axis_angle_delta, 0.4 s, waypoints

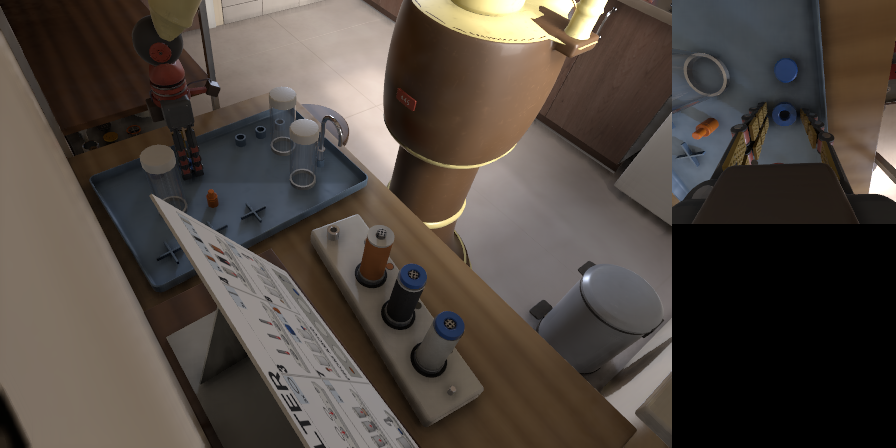R 670 -173 26, -1 0 -100, -12 -99 0, 54. Base. Camera 873 583 720, -42 -48 -77, -81 58 8

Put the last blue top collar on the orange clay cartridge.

position: -0.1 0.0 0.1; rotation: -0.24 -0.97 0.00 0.1; gripper: 3.1
base: 0.0 0.0 0.0
